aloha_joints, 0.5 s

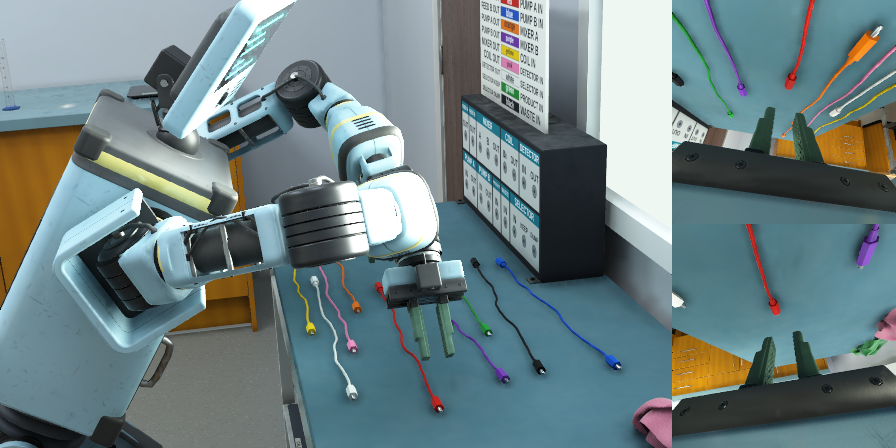R joints 149 44 -120 115 -95 110 -27, 470 -348 939, 1 -65 -76, 100 1 0, 24. L joints 149 -7 -120 84 -65 104 -14, 468 55 938, -1 65 -76, -100 0 1, 24. Torso joints 343. Base. Camera 189 -1542 1540, 12 94 -32, 99 -15 -6
[2.602, -0.116, -2.088, 1.462, -1.138, 1.813, -0.250, 0.22, 2.595, 0.770, -2.091, 2.004, -1.651, 1.912, -0.476, 0.21, 0.343, 0.000, 0.000, 0.000]

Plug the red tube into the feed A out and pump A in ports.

[2.514, -0.103, -2.141, 1.525, -1.212, 1.717, -0.182, 0.22, 2.486, 0.805, -2.144, 2.030, -1.763, 1.839, -0.419, 0.21, 0.343, 0.000, 0.000, 0.000]
